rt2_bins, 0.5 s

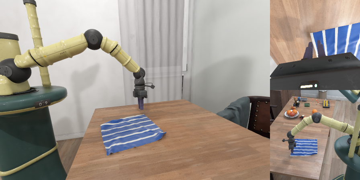R 433 489 61, 0 0 -100, 83 -56 0, 16. Camera 847 -144 339, -57 80 -21, 82 57 -5

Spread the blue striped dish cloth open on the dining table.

0 105 78 149 128 129 62 183
